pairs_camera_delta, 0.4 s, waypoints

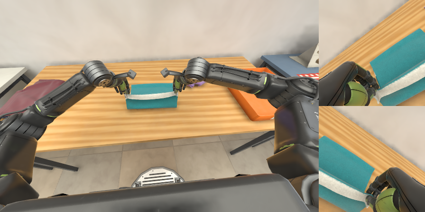R 88 -81 570, -8 61 78, -5 -79 61, 0, tips 16 43 122, 20 58 125, 4 55 124, -12 51 122, -28 53 109. L -174 -69 560, 7 61 79, 5 79 -61, 0, tips 17 -50 120, 24 -55 125, 4 -52 124, -13 -49 122, -28 -51 109. Base. Head -5 52. Camera 527, 0 -62 -79

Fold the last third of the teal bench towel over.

R: position x=-1 y=-37 z=+33 rotation rx=+1.8 ry=+0.6 rz=+0.5 thumb thumb_x=+3 thumb_y=+25 thumb_z=-13 index index_x=-1 index_y=-19 index_z=-8 middle middle_x=+1 middle_y=-7 middle_z=-2 ring ring_x=+0 ring_y=+1 ring_z=+0 little little_x=+0 little_y=+0 little_z=+0 | L: position x=-3 y=-36 z=+33 rotation rx=+2.0 ry=+0.5 rz=+0.8 thumb thumb_x=+3 thumb_y=-19 thumb_z=-11 index index_x=-4 index_y=+17 index_z=-8 middle middle_x=+0 middle_y=+6 middle_z=-3 ring ring_x=+0 ring_y=+0 ring_z=+0 little little_x=+0 little_y=-2 little_z=+0 | base forward=+0 left=+0 turn_left=+0.0
